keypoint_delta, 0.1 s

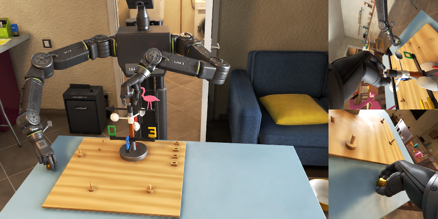R -483 780 1012, -1 100 0, 69 0 -72, 26, tips 12 21 104, 21 57 105, 4 61 105, -9 36 47, -18 35 43. L -146 543 1093, 4 88 -47, 96 10 27, 14, tips 13 -21 105, 13 -59 105, 5 -36 63, -8 -34 56, -18 -33 50. Base. Camera 797, -1 47 88, 100 2 0

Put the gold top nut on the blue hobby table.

R500482501492500508509500490t500493500i500507500m500506500r500498503l500499502 L501511497495500499504501502t500496500i500506500m500501500l500500500 B500500500
